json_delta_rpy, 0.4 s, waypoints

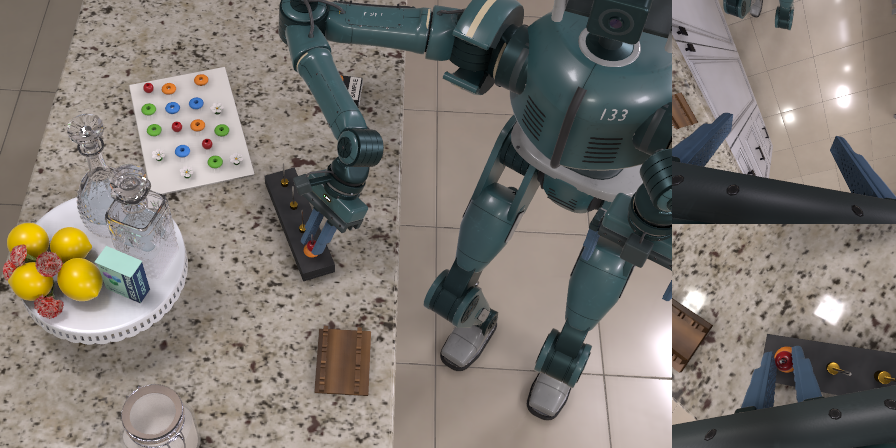R 481 -293 67, 48 -14 -87, -28 -96 0, 19. L 434 207 353, 0 0 -100, 0 100 0, 110. Base. Camera 1266 259 1526, -48 -31 -83, -55 84 0

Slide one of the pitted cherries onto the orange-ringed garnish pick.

{"right": {"position": {"x": 0.0, "y": 0.0, "z": -2.0}, "rotation": {"roll": 0.0, "pitch": 0.1, "yaw": 0.4}, "grip": 0.31}, "left": {"position": {"x": -0.2, "y": -0.1, "z": 0.0}}, "base": {"forward": -0.2, "left": 0.2, "turn_left": 0.0}}
